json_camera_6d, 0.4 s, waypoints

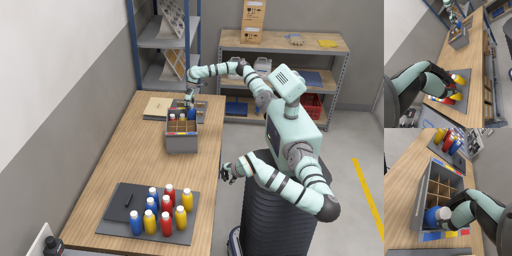R -9 -134 2018, 11 71 70, -55 63 -55, 25, tips 12 17 105, 18 55 105, 4 53 106. L 148 210 1331, -4 78 62, 60 52 -61, 12, tips 12 -27 105, 17 -52 105, 4 -51 106. Base. Camera 1307, -1 -80 -60
{"right": {"position": [-0.009, -0.134, 2.018], "rotation": [0.827, 0.326, -0.457, -0.552, 0.627, -0.550], "gripper": 0.025, "thumb": [0.012, 0.017, 0.105], "index": [0.018, 0.055, 0.105], "middle": [0.004, 0.053, 0.106]}, "left": {"position": [0.148, 0.210, 1.331], "rotation": [0.801, -0.350, 0.485, 0.597, 0.518, -0.612], "gripper": 0.012, "thumb": [0.012, -0.027, 0.105], "index": [0.017, -0.052, 0.105], "middle": [0.004, -0.051, 0.106]}, "base": [0.000, 0.000, 0.000]}

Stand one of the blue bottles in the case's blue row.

{"right": {"position": [-0.006, -0.091, 2.052], "rotation": [0.827, 0.330, -0.456, -0.556, 0.604, -0.571], "gripper": 0.010, "thumb": [0.015, 0.034, 0.101], "index": [0.017, 0.043, 0.101], "middle": [0.004, 0.047, 0.103]}, "left": {"position": [0.149, 0.210, 1.331], "rotation": [0.801, -0.350, 0.485, 0.597, 0.519, -0.612], "gripper": 0.012, "thumb": [0.012, -0.027, 0.105], "index": [0.018, -0.052, 0.105], "middle": [0.004, -0.052, 0.106]}, "base": [0.000, 0.000, 0.000]}
